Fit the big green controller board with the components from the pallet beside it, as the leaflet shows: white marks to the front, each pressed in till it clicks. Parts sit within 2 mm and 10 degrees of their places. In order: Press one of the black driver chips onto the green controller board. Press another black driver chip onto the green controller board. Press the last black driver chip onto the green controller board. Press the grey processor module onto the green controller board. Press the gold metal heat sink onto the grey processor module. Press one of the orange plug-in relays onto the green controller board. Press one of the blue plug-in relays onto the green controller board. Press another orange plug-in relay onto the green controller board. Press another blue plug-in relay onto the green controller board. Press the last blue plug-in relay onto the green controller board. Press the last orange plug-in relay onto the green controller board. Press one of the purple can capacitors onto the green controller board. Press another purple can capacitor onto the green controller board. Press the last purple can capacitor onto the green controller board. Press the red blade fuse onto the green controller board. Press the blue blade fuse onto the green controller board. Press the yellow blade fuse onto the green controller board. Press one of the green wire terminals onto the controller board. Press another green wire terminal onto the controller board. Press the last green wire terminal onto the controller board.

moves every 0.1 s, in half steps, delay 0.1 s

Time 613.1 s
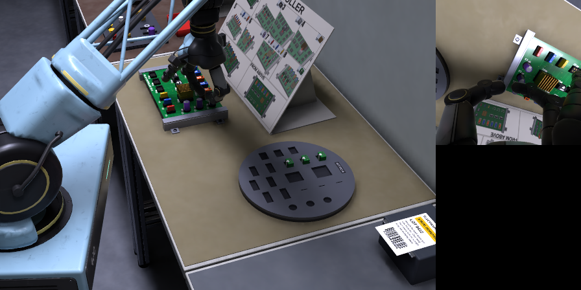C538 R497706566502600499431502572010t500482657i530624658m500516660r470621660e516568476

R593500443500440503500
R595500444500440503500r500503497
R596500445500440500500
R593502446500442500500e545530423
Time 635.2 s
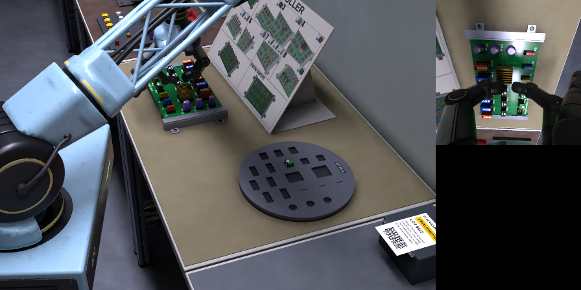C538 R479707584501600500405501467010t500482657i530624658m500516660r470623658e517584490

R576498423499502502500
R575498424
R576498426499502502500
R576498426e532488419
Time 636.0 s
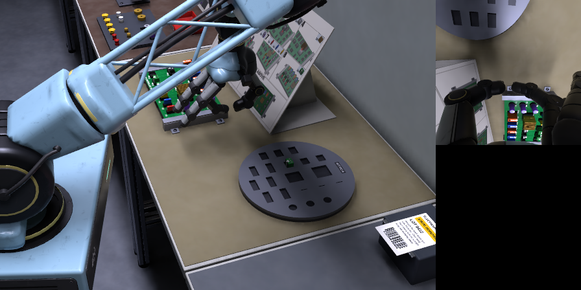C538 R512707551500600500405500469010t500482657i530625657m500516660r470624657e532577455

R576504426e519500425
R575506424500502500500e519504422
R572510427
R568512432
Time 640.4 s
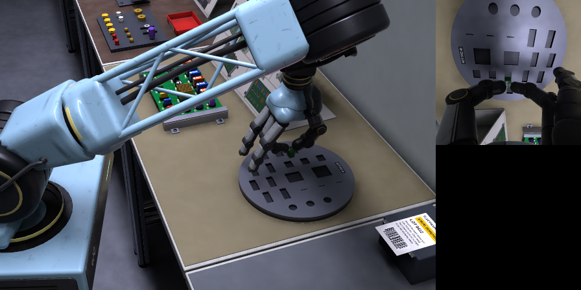C538 R543710521499600500405499470007t500484658i530598675m500514660r470599674e538578424

R469468534i500498500r500496502
R449474554
R433482569i500499500m500494497
R425486576499498502500t500504498e489500572
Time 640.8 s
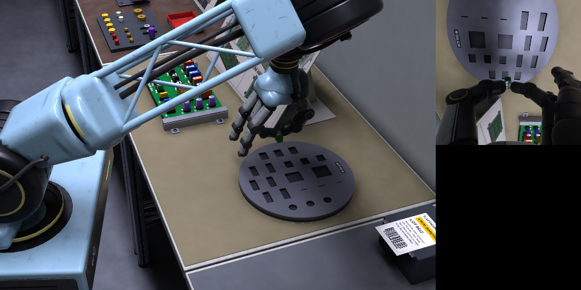C538 R535705530499600500405499470007t500484658i530595676m500514660r470595676e536575429

R424490577e491508576
R426492578e487508581
R427494580e483508582
R426498578500498500500e481512581
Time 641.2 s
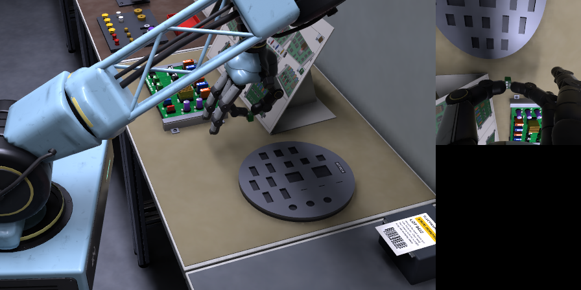C538 R519702547499600499405498470007t500484658i530595676m500514660r470595677e533575446

R425500576499498502500e480514583
R424498577499498502500e477514583
R424498577e473516582
R426500578500498500500e470520582
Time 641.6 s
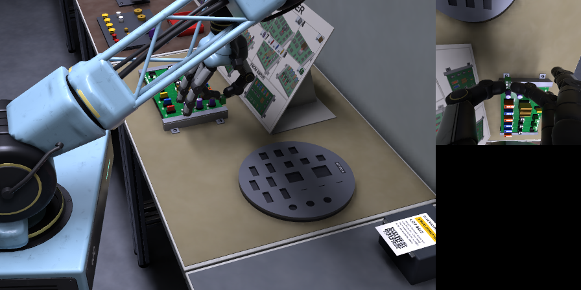C538 R502702564498600498405497468007t500484658i530595676m500514660r470595677e529578464

R426500578e467520579
R424500577500498500500e464522580
R424502577
R427504577
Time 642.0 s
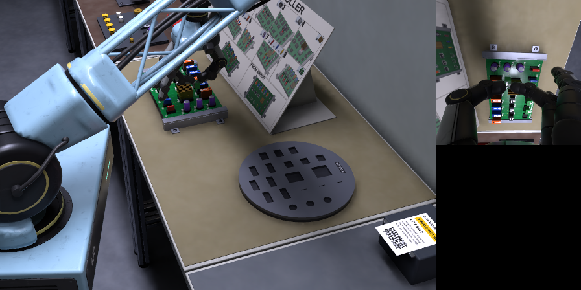C538 R486702581498600497406497467007t500484658i530595676m500514660r470595677e522583482

R427504577502498501500
R427506577
R428510575500498500500e451538574
R429514574e449540569
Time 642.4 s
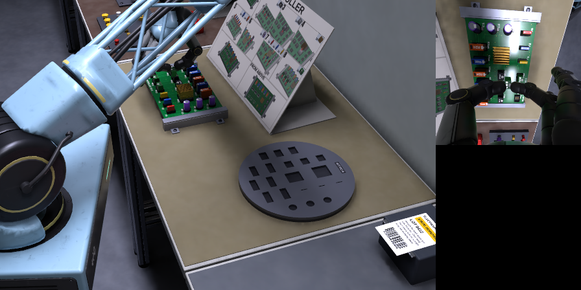C538 R470704598497600497406496466007t500484658i530595676m500514660r470595677e511588499

R439520566e451536561
R452522554e460536550
R467524535e472526534
R482526519e483518520
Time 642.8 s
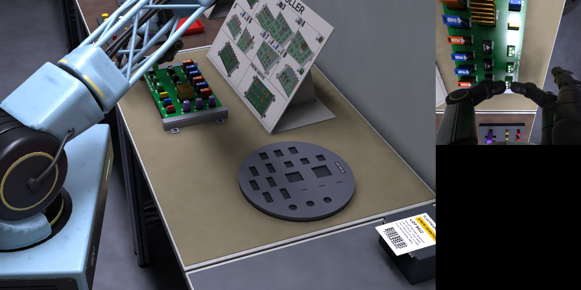C538 R458708611497600496406496466007t500484658i530595676m500514660r470595677e501597513

R492518509e494514510
R497512503
R498508499
hold
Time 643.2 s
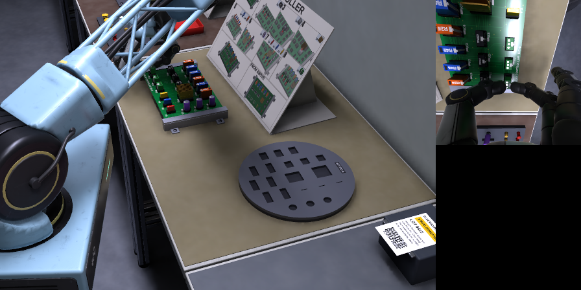C538 R456712613497600496406496466007t500484658i530595676m500514660r470595677e499601516

hold
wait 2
R500500500
R500504500
R500506497
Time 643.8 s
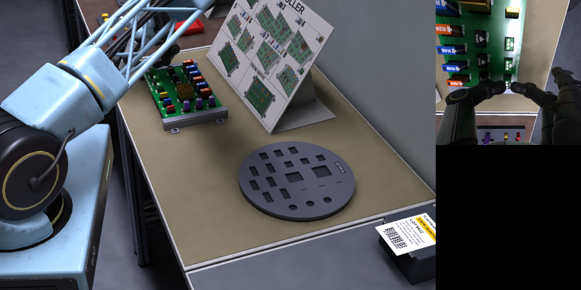C538 R456713613497600497406496466007t500484658i530595676m500514660r470595677e499601516

R500506497
R500504500
R502502504
R500506503
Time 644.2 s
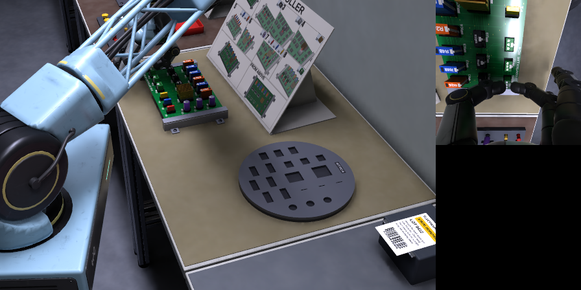C538 R456714613497600497406496466007t500483658i530595676m500514660r470595677e499601516

R498508499
R500508497
R500510497t500505497
hold
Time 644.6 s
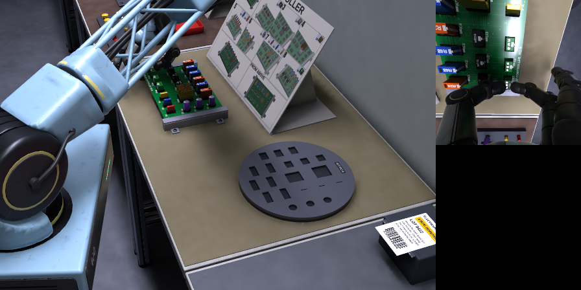C538 R456715613497600497406496466007t500484658i530595676m500514660r470595677e499602516

Rm500492497
Rt500506497m500491496
Rm500490496
Rt500505498m500493497
R498506499t500502499m500497499
R498502499t500499500m500501500
R498500499
R500498500t500499500m500502500
R500494500t500498500m500502500
R500488500t500496500i500502499m500504500r500502499
R501480498t500496500i500515492m500504500r500516491
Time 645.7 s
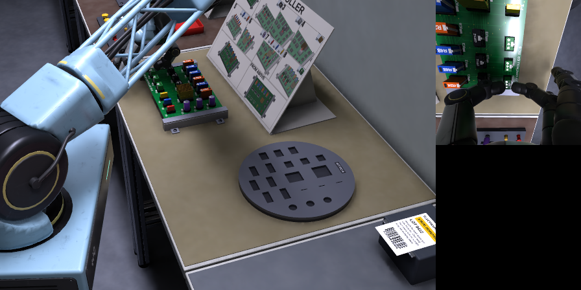C538 R456714613497600497406496466010t500482658i530595676m500516660r470595677e498602517

R501470498i500517491r500517491
R501452498t500498500i500516490r500516490
R500432497500504500500i500515489m500501500r500515489
R504414493501528498500i500513490r500512490e501448477
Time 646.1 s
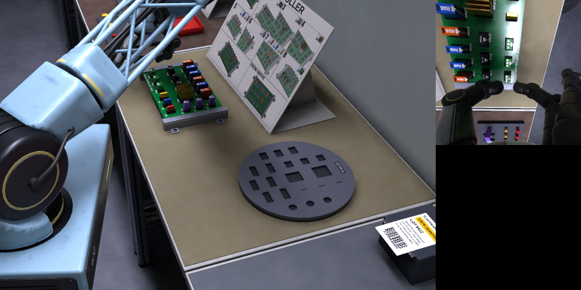C538 R456706613497600497406496466017t500479657i530612667m500519660r470612667e498598515

R510410488501556498500i500509493r500510492
R520420483501576498500i500506496r500506495
R522436477500584500500
R529454469498588499500e497440463
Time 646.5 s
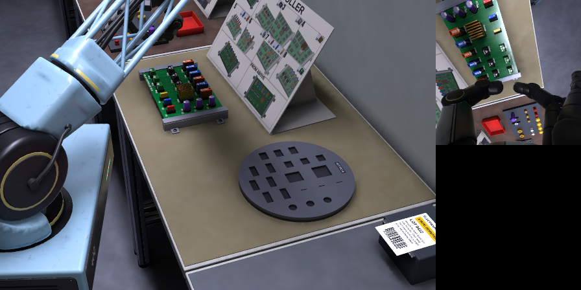C538 R459688611498600500401498510018t500478657i530624658m500520660r470624658e498584509

R538466464498590499500
R545478459498588499500
R545482457500586497500
R547490454500580497500e498450459
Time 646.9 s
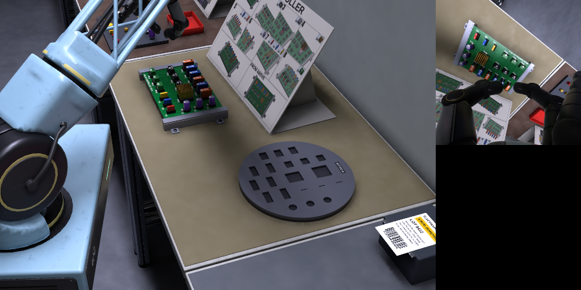C538 R467682603499600500429499570018t500478657i530625657m500520660r470624657e497570500

R550494453498570499500
R545498459499544502500
R532498469499520502500
R516498485
